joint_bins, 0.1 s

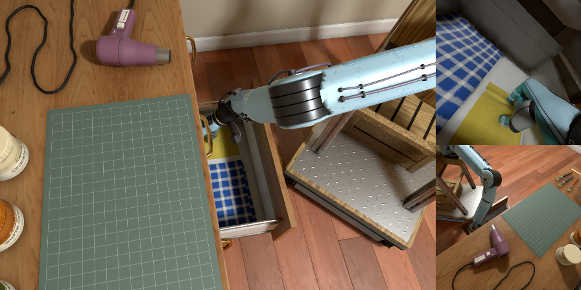R joints 37 93 -33 92 -27 -48 47, 554 -573 362, 1 -1 -100, 70 -71 1, 15, tips 15 25 125, 15 67 126, 6 43 74, -10 40 66, -21 39 59. Torso joints 481. Camera 973 -278 1425, -37 -21 -90, -57 82 5

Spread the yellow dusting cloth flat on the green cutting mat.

128 128 128 128 128 128 128 1 128 129 128 128 127 128 128 128 128 128 128 128 128 128 128 128
